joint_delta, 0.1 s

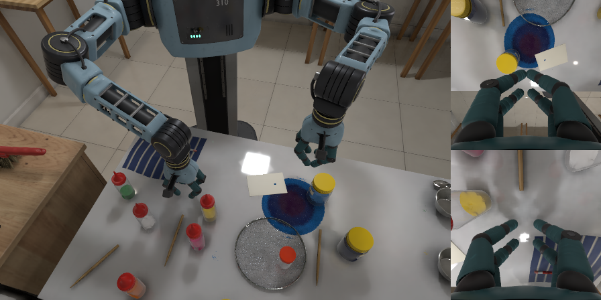R joints 98 28 -113 85 -81 72 -14, 519 -126 41, 0 0 -100, -37 -93 0, 23, tips 19 -20 131, 19 20 131, -19 20 131, -19 -20 131. L joints 94 35 -84 76 -88 99 -72, 556 193 178, 0 0 -100, -40 -92 0, 0, tips 19 8 131, 19 -7 130, -19 -11 131, -19 11 131. Torso joints 603. Base. Camera 916 -40 735, -59 4 -80, 13 99 -4

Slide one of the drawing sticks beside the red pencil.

R493493500480502499492500t500500500i500501500m500501500r500499500 L500500500500500500500501t500500500i500501500m500500500r500500500
